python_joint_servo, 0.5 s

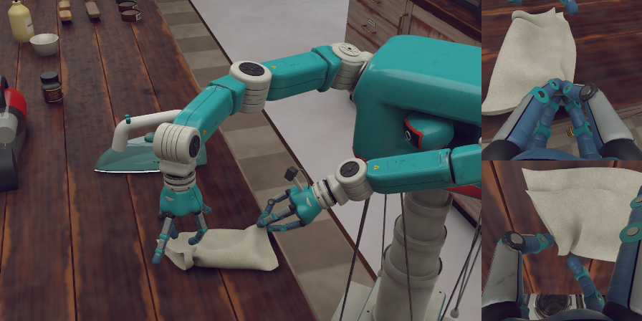R joints 92 47 -82 35 -77 87 97, 644 -377 63, 8 5 -100, 0 100 5, 26, tips 0 -21 121, 94 0 111, 0 18 120, -92 0 112. L joints 105 2 -99 70 36 -24 -141, 498 -268 37, 48 -73 -49, -40 -67 62, 0, tips 0 5 124, 7 0 127, 0 -6 126, -6 0 125. Torso joints 384. Camera 1320 116 819, -73 -39 -57, -48 88 0
right.servo_j([1.611, 0.819, -1.434, 0.618, -1.343, 1.527, 1.697])
right.gripper.move(0.026)
right.move_thumb(0.000, -0.021, 0.121)
right.move_index(0.094, 0.000, 0.111)
right.move_middle(0.000, 0.018, 0.120)
right.move_ring(-0.092, 0.000, 0.112)
left.servo_j([1.840, 0.040, -1.722, 1.225, 0.625, -0.425, -2.461])
left.gripper.move(0.000)
left.move_thumb(0.000, 0.005, 0.124)
left.move_index(0.007, 0.000, 0.127)
left.move_middle(0.000, -0.006, 0.126)
left.move_ring(-0.006, 0.000, 0.125)
torso.move(0.384)

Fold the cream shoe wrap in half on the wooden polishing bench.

right.servo_j([1.610, 0.800, -1.416, 0.628, -1.349, 1.539, 1.349])
right.gripper.move(0.041)
right.move_thumb(0.000, -0.027, 0.123)
right.move_index(0.097, 0.000, 0.108)
right.move_middle(0.000, 0.027, 0.124)
right.move_ring(-0.096, 0.000, 0.108)
left.servo_j([1.841, 0.040, -1.723, 1.225, 0.627, -0.425, -2.461])
left.move_thumb(0.000, -0.008, 0.117)
left.move_index(-0.016, 0.000, 0.112)
left.move_middle(0.000, 0.016, 0.112)
left.move_ring(0.015, 0.000, 0.112)
